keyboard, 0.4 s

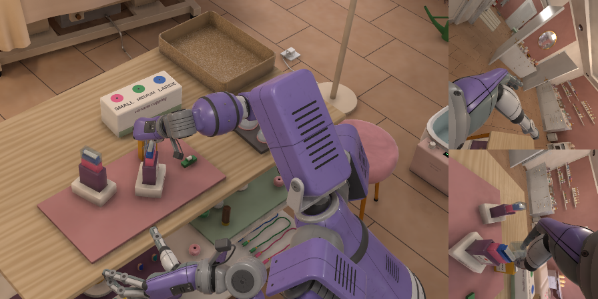R -128 1486 1539, 4 81 58, -100 0 8, 13, tips 15 25 124, 16 62 126, 7 45 62, -10 43 56. L -104 1110 838, -70 7 71, 67 -26 69, 96, tips 15 12 123, 21 -106 124, 4 -106 125, -13 -107 122. Base. Camera 1697, 4 70 71, 100 -6 0

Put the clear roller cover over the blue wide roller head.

R> f22 x13
